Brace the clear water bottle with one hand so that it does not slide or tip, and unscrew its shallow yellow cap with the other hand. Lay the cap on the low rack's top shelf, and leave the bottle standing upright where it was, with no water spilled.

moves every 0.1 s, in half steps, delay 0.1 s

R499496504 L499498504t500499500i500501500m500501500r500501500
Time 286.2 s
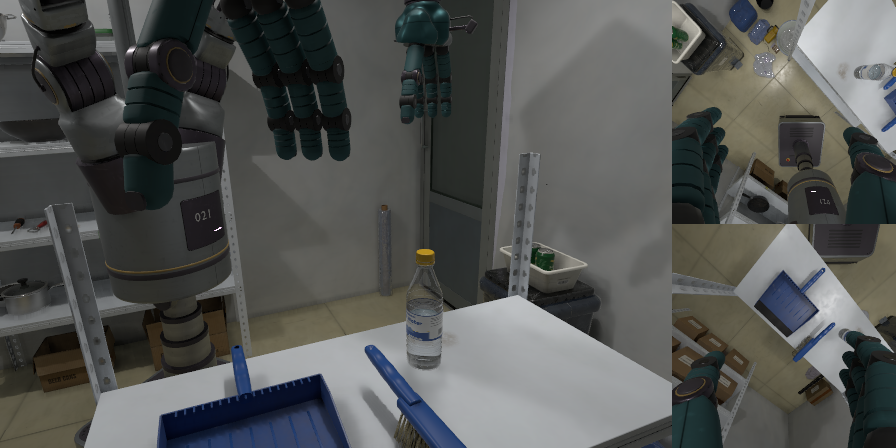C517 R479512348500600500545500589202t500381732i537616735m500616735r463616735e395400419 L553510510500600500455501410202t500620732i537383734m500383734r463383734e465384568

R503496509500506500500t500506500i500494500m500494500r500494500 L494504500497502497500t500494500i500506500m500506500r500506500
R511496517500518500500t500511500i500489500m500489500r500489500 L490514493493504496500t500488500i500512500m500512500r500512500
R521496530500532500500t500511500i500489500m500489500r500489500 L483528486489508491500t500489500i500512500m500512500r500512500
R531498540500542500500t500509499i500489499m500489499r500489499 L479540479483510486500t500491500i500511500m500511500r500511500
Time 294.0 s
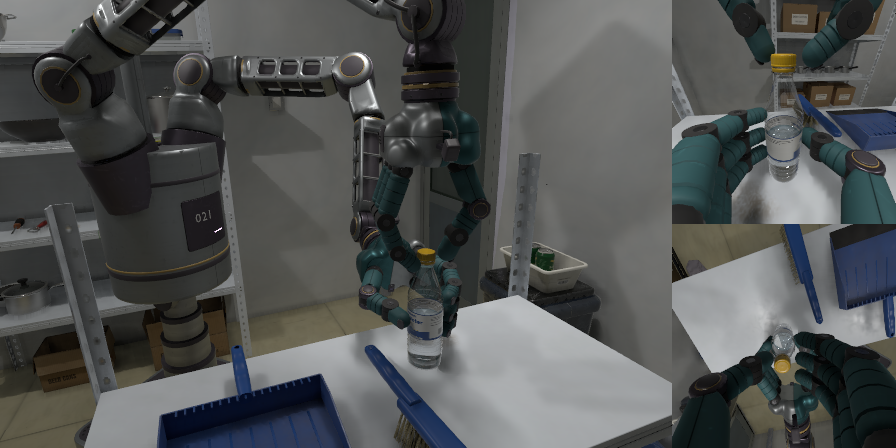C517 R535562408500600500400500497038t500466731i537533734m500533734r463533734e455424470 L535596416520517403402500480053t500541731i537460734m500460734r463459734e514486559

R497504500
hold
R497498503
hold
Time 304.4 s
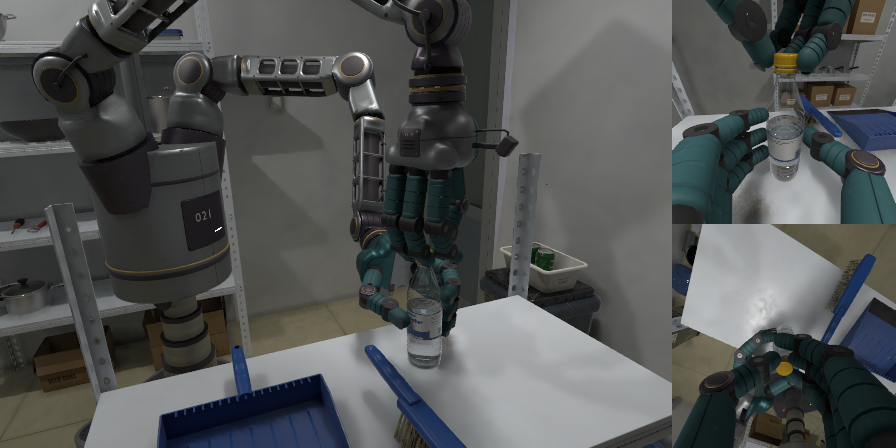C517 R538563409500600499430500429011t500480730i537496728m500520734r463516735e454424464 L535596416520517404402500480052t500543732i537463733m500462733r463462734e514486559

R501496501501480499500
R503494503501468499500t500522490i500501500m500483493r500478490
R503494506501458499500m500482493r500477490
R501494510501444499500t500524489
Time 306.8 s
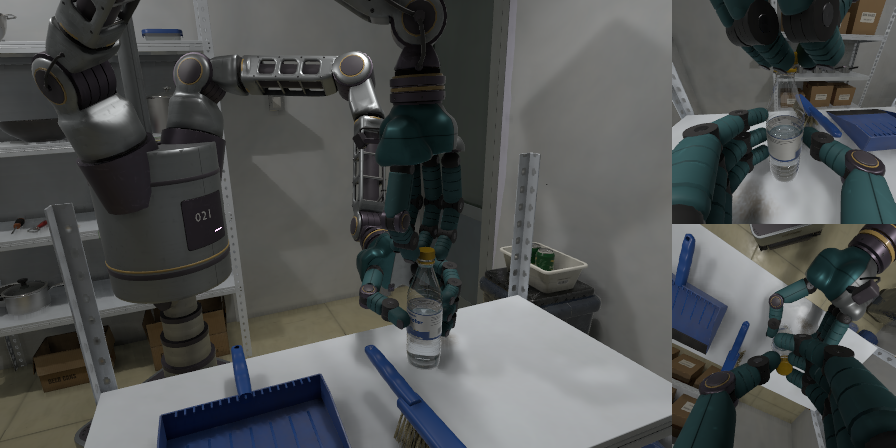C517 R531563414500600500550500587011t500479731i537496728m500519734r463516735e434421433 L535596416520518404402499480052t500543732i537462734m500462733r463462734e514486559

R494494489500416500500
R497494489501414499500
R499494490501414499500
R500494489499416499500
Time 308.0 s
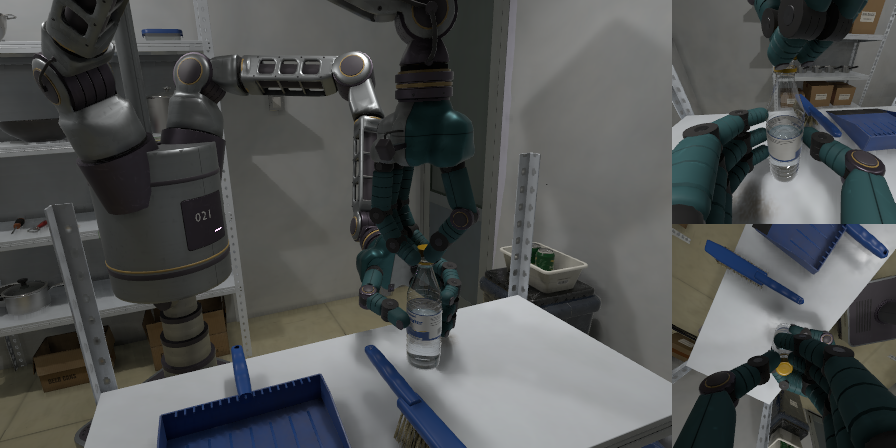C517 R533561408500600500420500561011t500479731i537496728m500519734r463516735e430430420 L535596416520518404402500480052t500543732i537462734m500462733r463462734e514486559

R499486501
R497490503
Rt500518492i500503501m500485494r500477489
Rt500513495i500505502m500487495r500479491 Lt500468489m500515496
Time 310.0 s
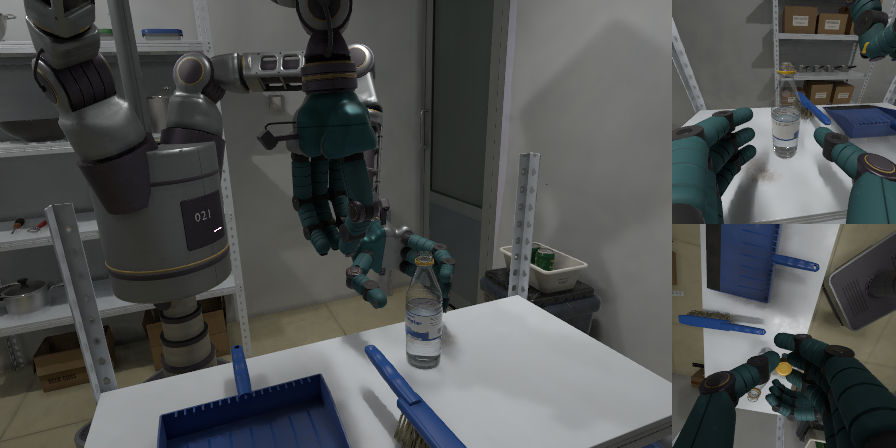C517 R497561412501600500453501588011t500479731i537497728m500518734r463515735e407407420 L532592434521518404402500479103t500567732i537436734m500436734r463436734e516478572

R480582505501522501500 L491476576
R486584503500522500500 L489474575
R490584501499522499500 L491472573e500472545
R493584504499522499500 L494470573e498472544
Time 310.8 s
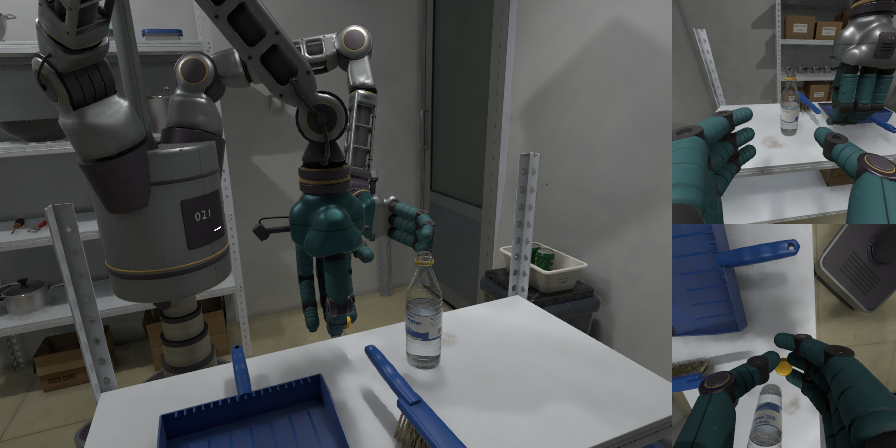C517 R493597413499600501482499598011t500479731i537497728m500518734r463515735e421422417 L530582464521519404402500479103t500568732i537436734m500436734r463436734e516464591

R499552501497502497500 L504464558
R497542500 L505468548
R499530501 L504474535
R500522500 L504480524
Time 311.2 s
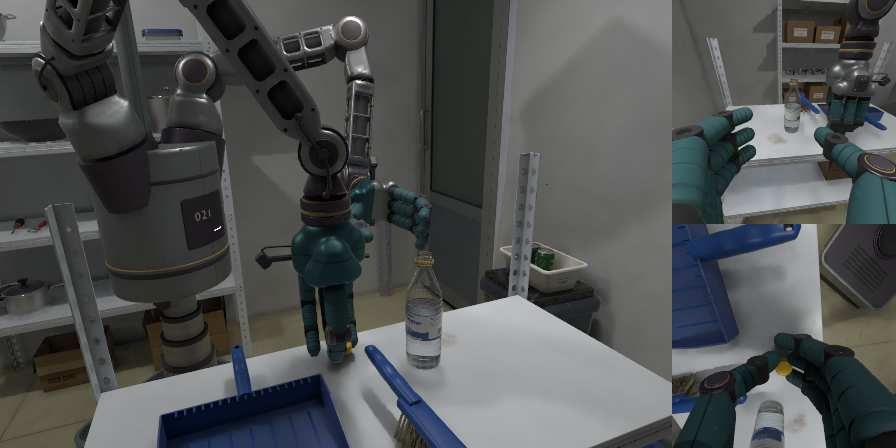C517 R493608413500600500484500599011t500479731i537497728m500518734r463515735e427430417 L531575476520518404402500479103t500568732i537436734m500436734r463436734e513456600

R499514501m500485494r500475488 L501488510
R497510500t500519492i500502501m500487495r500477489 L500494503
R500506500t500514494i500505502m500490496r500480490
R499506501
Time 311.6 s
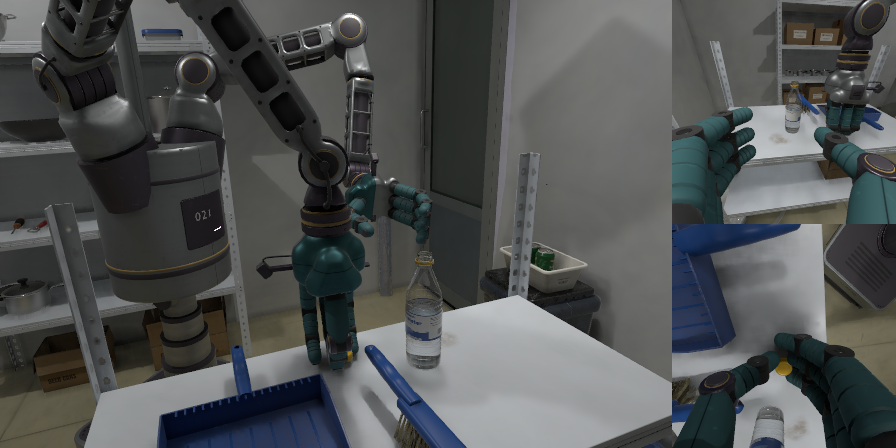C517 R494612413500600500484500599011t500478731i537498728m500518734r463515734e429434417 L531574478520518404402500480103t500568732i537436734m500436734r463436734e513454603

R499502501t500517494i500502502m500489496r500479491
Rt500520492i500499500m500487495r500478490
Rt500523490i500496498m500486494r500476489
Rt500525489m500485494
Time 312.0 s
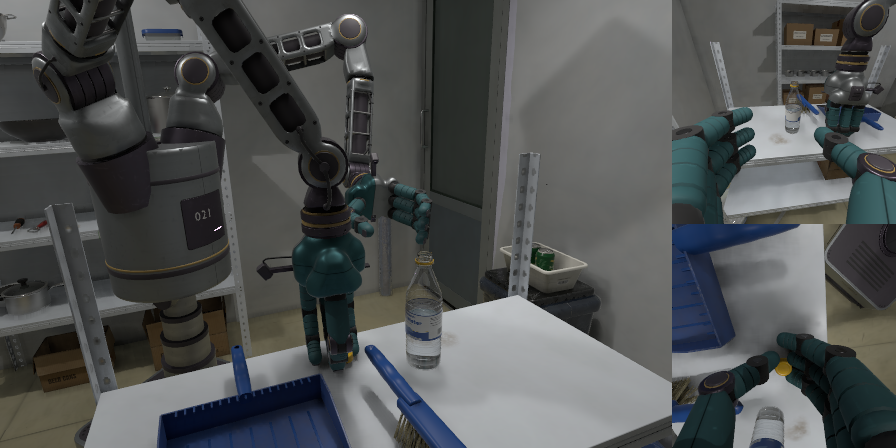C517 R494612413500600499484501599011t500478731i537499729m500517734r463515734e429433417 L531574478520518404402500480103t500568732i537436734m500436734r463436734e513454603

hold
Rr500475488
Rt500512495m500492497r500487495
R497500500t500499500i500501500m500499500r500499500
R497498500i500502500m500501500r500501500
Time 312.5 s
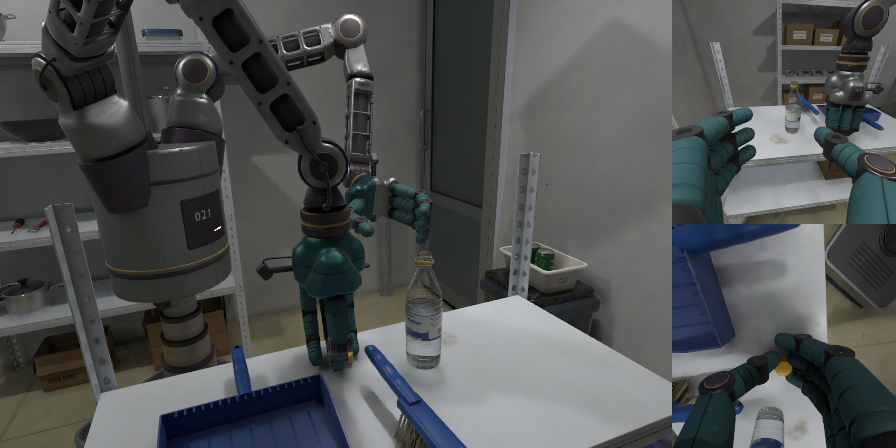C517 R494612413501600500484501599011t500478731i537497728m500518734r463515734e429433417 L531574478520518404402500480103t500568732i537436734m500436734r463436734e513454603

Rt500499500i500503501m500502500r500502500
R497498503t500499500i500503501m500502500r500502500
R497496503t500498500i500503501m500502500r500502500
R497490503t500491500i500517503m500509500r500512500
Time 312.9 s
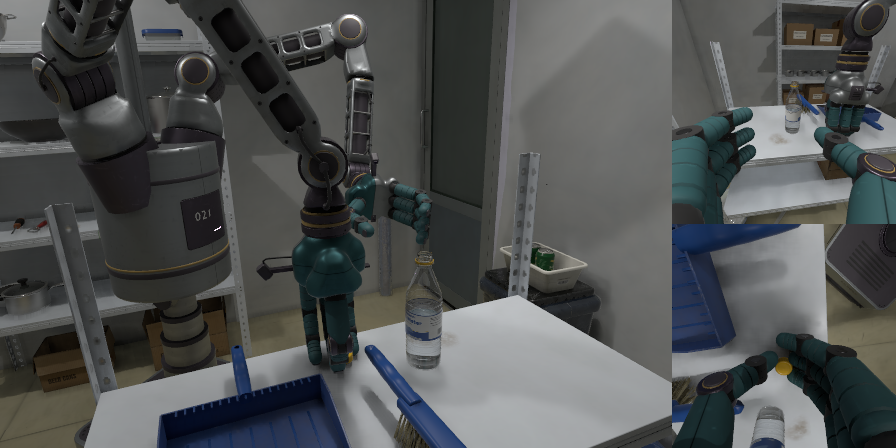C517 R494612413501600500484500599017t500475731i537500729m500520734r463518735e429433417 L531574478520518404402500480103t500568732i537436734m500436734r463436734e513454603

R497480500t500483500i500524504m500517500r500517499
R497466500t500482500i500525504m500518500r500520499
R497452500t500490500i500523503m500510500r500512500
R496438501t500498500i500515502r500505500
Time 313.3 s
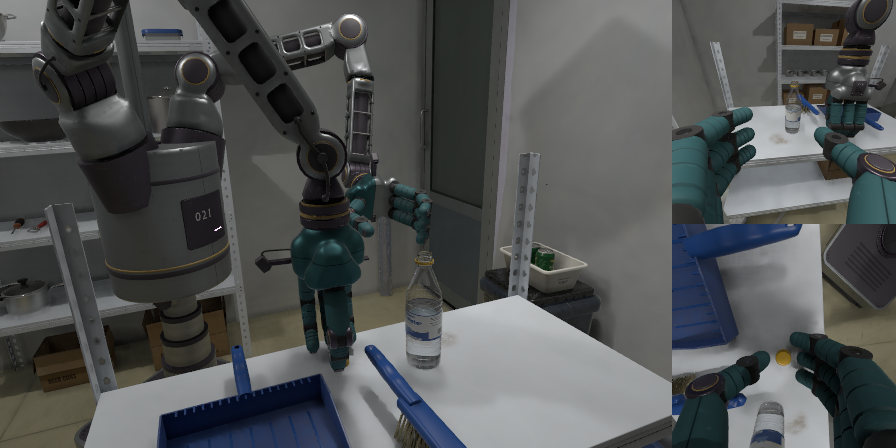C517 R494608413501600500484500599049t500459732i537525733m500537734r463536734e428431417 L531574478520518404402500480103t500568732i537436734m500436734r463436734e513454603

R494426500i500509501
R490420501r500499500
R489418500i500502500
R486424500
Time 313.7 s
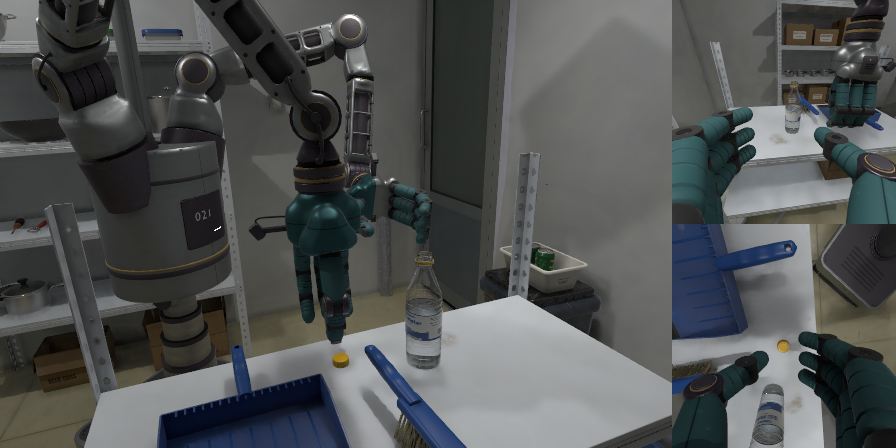C517 R492590413501600499484501599051t500459732i537537734m500538734r463538734e419417419 L531574478519517403402500480103t500568732i537436734m500436734r463436734e513454603

R487434498
R489450500
R493462501
R494476500
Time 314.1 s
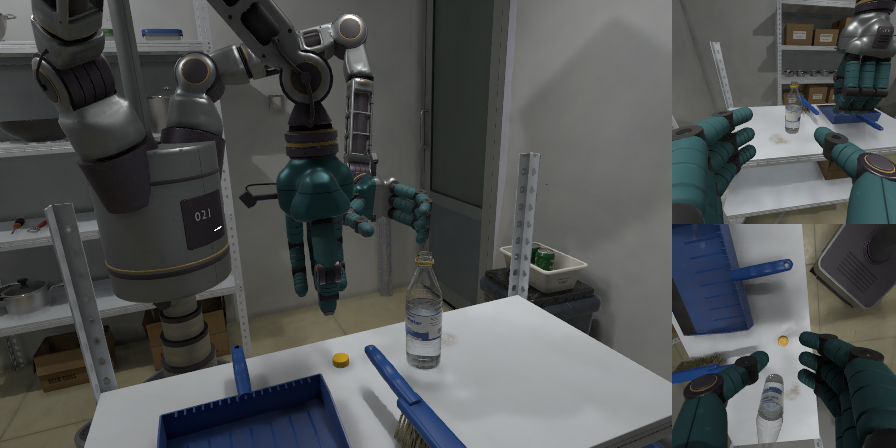C517 R490579413501600499484501599051t500459732i537537734m500538734r463538734e413410420 L531574478520518403402500480103t500568732i537436734m500436734r463436734e513454603

hold
hold
hold
hold
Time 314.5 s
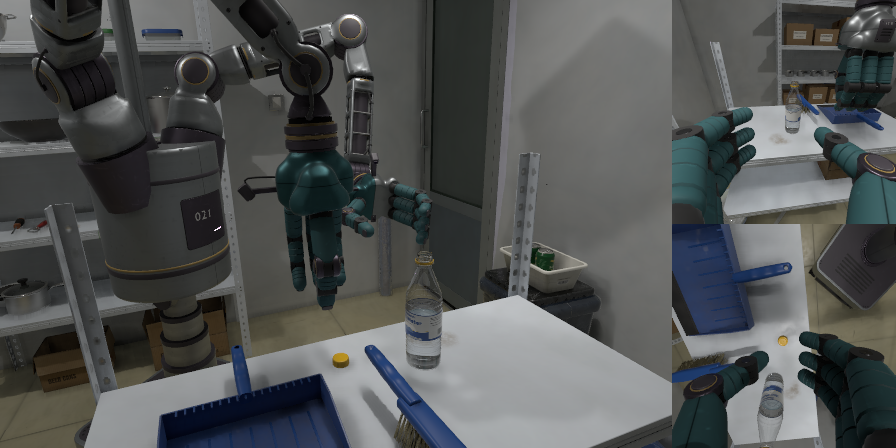C517 R490578413500600500484500599051t500459732i537537734m500538734r463538734e412410420 L531574478520518404402500480103t500568732i537436734m500436734r463436734e513454603

hold
hold
hold
hold
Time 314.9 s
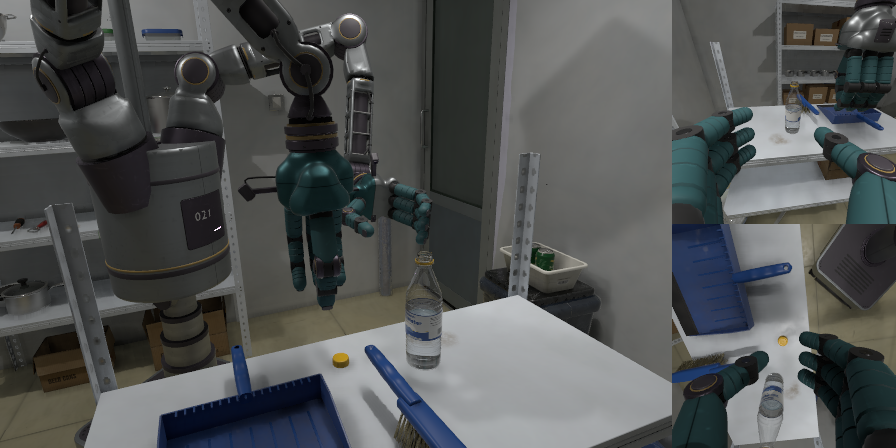C517 R490578413500600500484500599051t500459732i537537734m500538734r463538734e412410420 L531574478520518404402500480103t500568732i537436734m500436734r463436734e513454603

hold
hold
hold
hold
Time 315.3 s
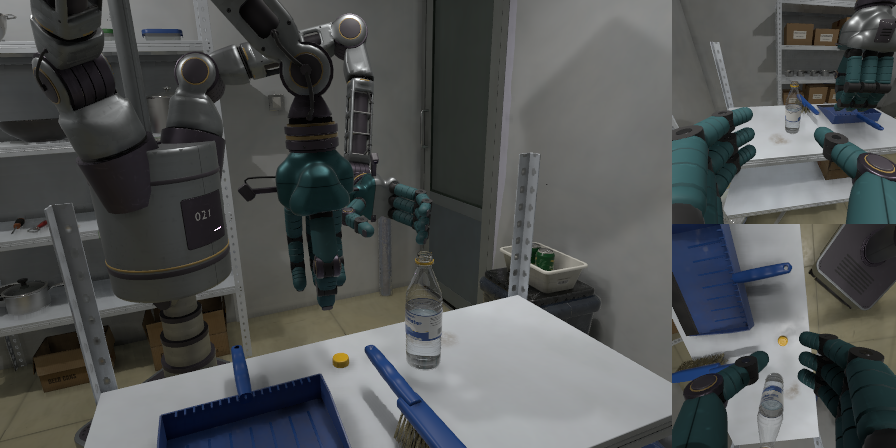C517 R490578413500600500484500599051t500459732i537537734m500538734r463538734e412410420 L531574478520518404402500480103t500568732i537436734m500436734r463436734e513454603

done
